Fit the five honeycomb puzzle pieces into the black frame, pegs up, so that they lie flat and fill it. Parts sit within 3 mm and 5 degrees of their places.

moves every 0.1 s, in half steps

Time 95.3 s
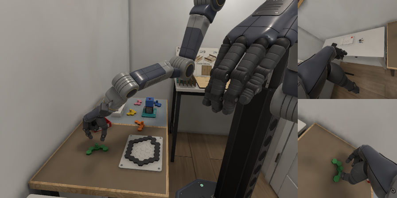C523 R456596381500600499402500521018t515523625i515570625m507543574r490541566l478539559e537540433 L537523314500600500584500554096t515512623i521394624m504394625r487393622l472396602e591539343

Rt500504500i500496500
R501502502t500507499m500500499
R499508502t501520495i502483496m500500497r500500498l501500498
R499516502t500504499i500496499m500501500r500499500l501500500
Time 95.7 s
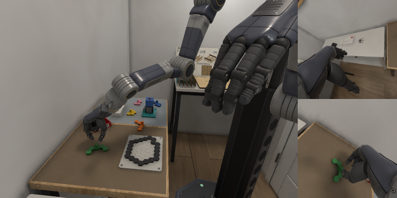C523 R455597381500600499402500521001t515535622i516560624m507543573r490541565l479539559e536540433 L537523314500600501584500554096t515512623i521394624m504394625r487393622l472396602e591539343

R501520502t500496501i500502501m500500501
R501522502i499508502r500500501l500500501
R499522502
R499516502498500499500
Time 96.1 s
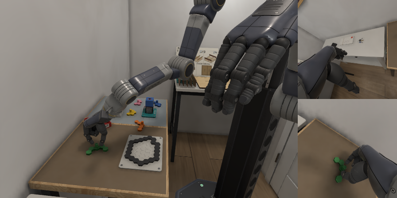C523 R455602381500600499402501521012t515528624i515566625m507543574r490540566l479539559e536540433 L537523314500600500584500554096t515512623i521394624m504394625r487393622l472396602e591539343

R501512502
hold
hold
hold
R500498500t500506500i500496500
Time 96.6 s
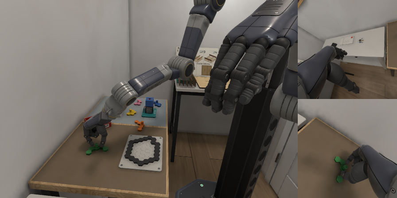C523 R455604382501600499402501521012t515527624i515566625m507543574r490540566l479539559e536540433 L537523314500600500584500554096t515512623i521394624m504394625r487393622l472396602e591539343

hold
hold
Rt500505500i500496500
Rt500504500i500496500
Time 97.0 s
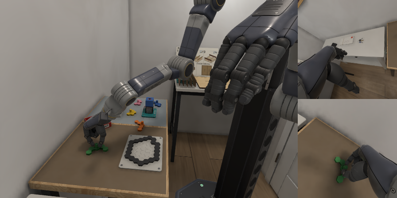C523 R455604381501600499402501521005t515533624i515562625m507543574r490540566l479539559e536540433 L537523314500600501584500554096t515512623i521394624m504394625r487393622l472396602e591539343

Rt500504500
Rt500505500i501495500
Rt500503499i501497499
Rt500507497i501493497m500500498r500500498l500500498
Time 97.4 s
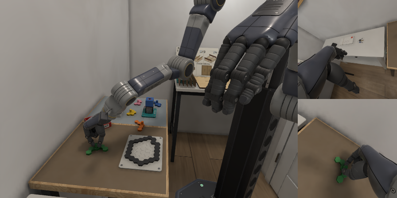C523 R455603381501600499402501521000t515536625i516559626m507543574r490540566l479539559e536540433 L537523314500600500584500554096t515512623i521394624m504394625r487393622l472396602e591539343

Rt501512495i502489495m500500497r500500497
Rm500500497l501500497
Ri502489496m500500497r500500497
Rt501512496m500500497r500500497l501501498
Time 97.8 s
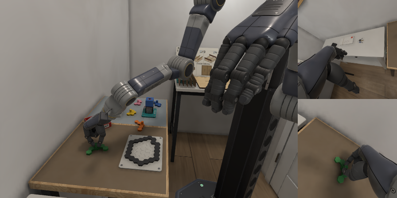C523 R455604381501600499402501521000t515537624i516559625m507543571r490540562l479539556e536540433 L537523314500600501584500554096t515512623i521394624m504394625r487393622l472396602e591539343

R501492502i501488496m500500497l501501498
R501486502m500500497r500500497l500500498
R502480501t502512496m500500497l500500498
R502476501i502488496m500500497r500501497l500500498
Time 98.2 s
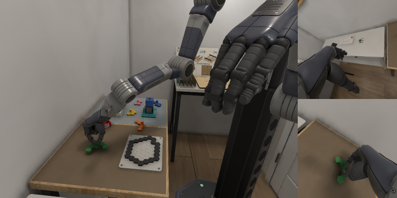C523 R455600381501600499402501521000t515537624i516558625m507544567r490540559l479540554e536540433 L537523314500600501584500554096t515512623i521394624m504394625r487393622l472396602e591539343

R502474501502498501500
R504476501502496501500m500500497r500501498l500501498
R508482500500488500500
R513488499500482500500
